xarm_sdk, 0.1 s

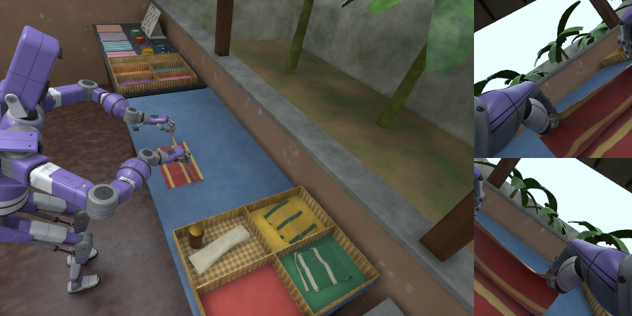R 666 -136 134, 55 9 -83, 82 14 56, 0, tips 15 40 123, 22 54 126, 5 53 124, -13 48 122. L 667 118 133, 55 -11 -83, -81 17 -56, 0, tips 15 -43 122, 21 -56 125, 4 -55 124, -13 -51 122. Base. Camera 384 -1074 1025, 40 64 -66, 89 -44 11
right.set_servo_cartesian([666.3, -135.7, 134.2, 146.1, 0.1, 99.9])
right.set_gripper_position(0)
right.move_thumb(15.2, 40.1, 123.4)
right.move_index(22.2, 53.7, 125.8)
right.move_middle(4.6, 53.3, 124.5)
right.move_ring(-12.5, 47.8, 122.1)
left.set_servo_cartesian([666.5, 118.2, 133.4, -146.0, 0.0, -101.9])
left.set_gripper_position(0)
left.move_thumb(14.9, -43.5, 122.3)
left.move_index(20.7, -56.4, 125.2)
left.move_middle(4.4, -54.7, 124.1)
left.move_ring(-12.6, -51.1, 121.6)
base.move(0.0, 0.0, 0.0)

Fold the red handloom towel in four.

right.set_servo_cartesian([649.3, -136.2, 120.4, 143.6, 0.0, 99.9])
right.move_thumb(17.0, 54.0, 118.4)
right.move_index(20.4, 41.7, 120.8)
right.move_middle(4.3, 50.5, 123.0)
right.move_ring(-12.5, 47.7, 122.1)
left.set_servo_cartesian([650.1, 117.7, 120.4, -143.6, 0.0, -101.9])
left.move_thumb(17.1, -53.6, 117.7)
left.move_index(20.3, -47.2, 122.1)
left.move_middle(3.8, -52.1, 123.0)
base.move(0.3, 0.2, 0.0)
